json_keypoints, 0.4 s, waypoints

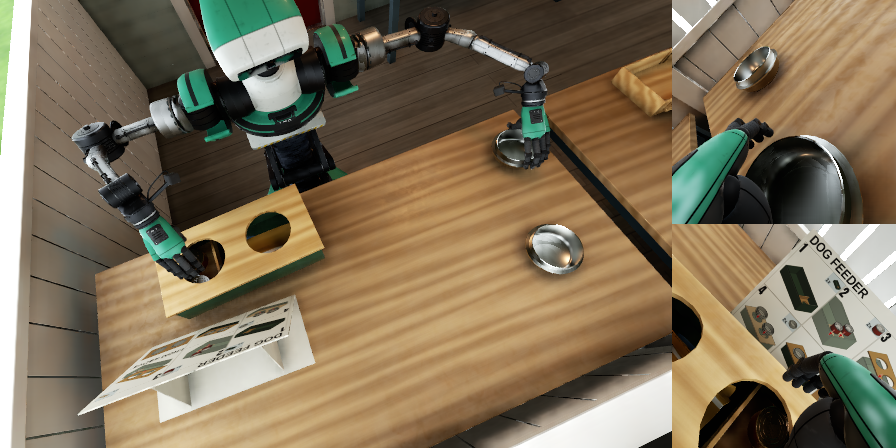R 481 -355 968, 0 0 -100, 96 26 0, 91, tips 15 -6 124, 21 99 125, 4 100 126, -12 100 121, -27 96 106. L 459 654 839, 1 0 -100, -97 23 -1, 96, tips 15 36 107, 21 -128 109, 4 -130 108, -13 -129 106, -30 -121 88. Base. Camera 914 -31 1733, -43 6 -90, 34 93 -10
{"right": {"points": [480.8, -354.3, 1088.3, 427.4, -369.1, 968.4, 534.2, -340.1, 968.2], "thumb": [15.0, -6.3, 124.3], "index": [20.6, 99.1, 125.4], "middle": [4.4, 99.7, 125.5], "ring": [-12.3, 100.2, 121.4], "little": [-26.7, 96.2, 106.3]}, "left": {"points": [457.2, 654.8, 959.0, 402.2, 667.8, 838.3, 515.1, 641.1, 839.7], "thumb": [15.0, 35.9, 106.7], "index": [21.4, -127.6, 109.2], "middle": [4.0, -130.3, 108.3], "ring": [-12.7, -129.0, 106.3], "little": [-29.8, -120.8, 88.1]}, "base": [0.0, 0.0, 0.000]}

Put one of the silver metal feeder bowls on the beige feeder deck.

{"right": {"points": [480.3, -354.4, 1089.0, 426.4, -369.3, 969.1, 534.1, -340.0, 968.9], "thumb": [15.0, -6.2, 124.3], "index": [20.6, 99.1, 125.3], "middle": [4.4, 100.2, 125.5], "ring": [-12.4, 100.2, 121.4], "little": [-27.4, 99.6, 104.5]}, "left": {"points": [451.8, 656.0, 962.3, 397.0, 669.1, 841.5, 509.9, 642.4, 843.1], "thumb": [15.0, 30.7, 111.9], "index": [21.4, -122.1, 113.7], "middle": [3.9, -124.8, 113.9], "ring": [-12.7, -123.6, 110.4], "little": [-29.0, -120.7, 87.9]}, "base": [-0.4, -0.2, -0.001]}
